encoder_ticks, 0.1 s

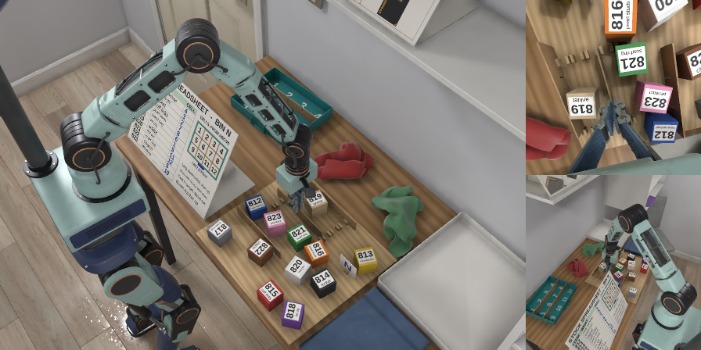R joints 16 49 -17 102 24 32 38, 463 -242 855, 0 0 -100, -100 -6 0, 2. Torso joints 430. Base. Camera -92 -991 2251, 31 51 -80, 83 -56 -4
2234,2611,1858,3205,2320,2418,2485,2,430,0,0,2048

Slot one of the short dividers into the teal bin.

2232,2598,1854,3208,2316,2426,2485,0,430,0,0,2048
